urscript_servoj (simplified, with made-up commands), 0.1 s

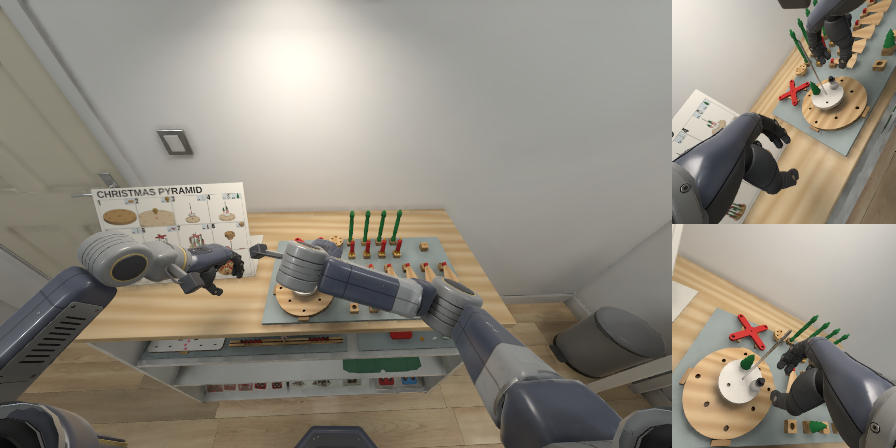R joints -2 59 -68 96 12 -111 84, 473 50 135, 11 2 -99, 96 -25 10, 34, tips 15 23 124, 24 71 126, 6 72 126, -10 40 66, -22 39 59. L joints 83 69 -80 118 72 -72 5, 425 266 152, 0 0 -100, -90 43 0, 40, tips 15 -19 124, 24 -74 125, 6 -74 125, -10 -40 66, -21 -39 59. Torso joints 631. Base. Camera 117 3 619, 74 0 -67, 1 -100 0
right: servoj([-0.0424, 1.0239, -1.1879, 1.6744, 0.2175, -1.9300, 1.4685])
right: rq_move(166)
right: set_thumb([0.015, 0.023, 0.124])
right: set_index([0.024, 0.071, 0.126])
right: set_middle([0.006, 0.072, 0.126])
right: set_ring([-0.010, 0.040, 0.066])
right: set_little([-0.022, 0.039, 0.059])
left: servoj([1.4536, 1.2009, -1.3930, 2.0680, 1.2529, -1.2480, 0.0947])
left: rq_move(148)
left: set_thumb([0.015, -0.019, 0.124])
left: set_index([0.024, -0.074, 0.125])
left: set_middle([0.006, -0.074, 0.125])
left: set_ring([-0.010, -0.040, 0.066])
left: set_little([-0.021, -0.039, 0.059])
set_torso([0.631])
set_base([0.000, 0.000, 0.0000])

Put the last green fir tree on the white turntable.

right: servoj([0.0544, 1.0333, -1.1579, 1.7467, 0.2719, -1.9030, 1.3629])
right: rq_move(165)
right: set_thumb([0.015, 0.023, 0.125])
right: set_little([-0.021, 0.039, 0.059])
left: servoj([1.4528, 1.2012, -1.3933, 2.0681, 1.2521, -1.2479, 0.0956])
left: set_index([0.024, -0.073, 0.126])
set_base([0.000, 0.000, 0.0002])
